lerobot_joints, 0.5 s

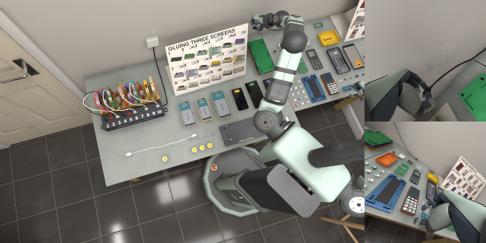R joints 121 2 22 77 -9 -20 -28, 597 -1 118, -12 12 -98, 74 67 -1, 11, tips 12 23 104, 13 56 105, 5 36 62, -8 34 55. L joints 135 26 -14 80 42 -20 12, 478 582 161, -20 6 -98, -32 -95 0, 2, tips 14 -28 90, 15 -49 92, 5 -36 57, -8 -35 50. Torso joints 697. Base. Camera -374 275 1253, 20 18 -96, 72 -69 2
{"right_j1.pos": 121.4, "right_j2.pos": 1.5, "right_j3.pos": 21.8, "right_j4.pos": 77.3, "right_j5.pos": -8.9, "right_j6.pos": -19.6, "right_j7.pos": -27.8, "right_grip.pos": 13, "right_thumb_x.pos": 12.4, "right_thumb_y.pos": 22.9, "right_thumb_z.pos": 104.5, "right_index_x.pos": 12.6, "right_index_y.pos": 56.1, "right_index_z.pos": 105.1, "right_middle_x.pos": 5.3, "right_middle_y.pos": 36.4, "right_middle_z.pos": 62.2, "right_ring_x.pos": -8.2, "right_ring_y.pos": 34.2, "right_ring_z.pos": 55.4, "left_j1.pos": 135.4, "left_j2.pos": 25.9, "left_j3.pos": -13.7, "left_j4.pos": 79.6, "left_j5.pos": 42.1, "left_j6.pos": -19.6, "left_j7.pos": 11.6, "left_grip.pos": 2, "left_thumb_x.pos": 14.4, "left_thumb_y.pos": -28.4, "left_thumb_z.pos": 89.9, "left_index_x.pos": 15.3, "left_index_y.pos": -48.6, "left_index_z.pos": 91.5, "left_middle_x.pos": 5.3, "left_middle_y.pos": -36.5, "left_middle_z.pos": 57.1, "left_ring_x.pos": -8.3, "left_ring_y.pos": -34.9, "left_ring_z.pos": 50.5, "t1.pos": 697.1, "forward.pos": 0.0, "left.pos": 0.0, "turn_left.pos": 0.0}

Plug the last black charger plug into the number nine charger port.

{"right_j1.pos": 121.4, "right_j2.pos": 1.5, "right_j3.pos": 21.8, "right_j4.pos": 77.3, "right_j5.pos": -8.9, "right_j6.pos": -19.6, "right_j7.pos": -27.8, "right_grip.pos": 13, "right_thumb_x.pos": 12.3, "right_thumb_y.pos": 23.0, "right_thumb_z.pos": 104.5, "right_index_x.pos": 12.5, "right_index_y.pos": 55.8, "right_index_z.pos": 105.1, "right_middle_x.pos": 5.2, "right_middle_y.pos": 36.4, "right_middle_z.pos": 62.8, "right_ring_x.pos": -8.2, "right_ring_y.pos": 33.6, "right_ring_z.pos": 54.9, "left_j1.pos": 135.2, "left_j2.pos": 25.9, "left_j3.pos": -13.7, "left_j4.pos": 79.3, "left_j5.pos": 42.0, "left_j6.pos": -19.7, "left_j7.pos": 11.5, "left_grip.pos": 0, "left_thumb_x.pos": 14.4, "left_thumb_y.pos": -29.4, "left_thumb_z.pos": 89.9, "left_index_x.pos": 15.3, "left_index_y.pos": -46.4, "left_index_z.pos": 90.4, "left_middle_x.pos": 5.2, "left_middle_y.pos": -36.5, "left_middle_z.pos": 56.7, "left_ring_x.pos": -8.3, "left_ring_y.pos": -35.0, "left_ring_z.pos": 50.5, "t1.pos": 697.1, "forward.pos": 0.1, "left.pos": -0.1, "turn_left.pos": 0.0}
